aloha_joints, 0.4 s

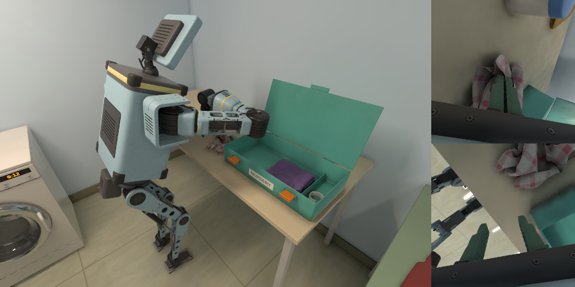R joints 104 37 -83 138 88 -96 31, 305 -124 964, -1 0 -100, 94 -34 0, 50. L joints 60 27 -68 121 11 -74 140, 464 19 856, 64 -34 -69, 60 -33 73, 2. Torso joints 442. Base. Camera -261 -943 1547, 50 67 -55, 79 -61 -2
[1.039, 0.479, -1.191, 2.113, 0.186, -1.296, 2.436, 0.02, 1.818, 0.649, -1.444, 2.416, 1.527, -1.684, 0.538, 0.45, 0.442, 0.000, 0.000, 0.000]

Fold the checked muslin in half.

[1.160, 0.560, -1.181, 2.136, 0.487, -1.237, 2.256, 0.00, 1.818, 0.650, -1.444, 2.416, 1.527, -1.684, 0.538, 0.45, 0.442, 0.000, 0.000, 0.000]
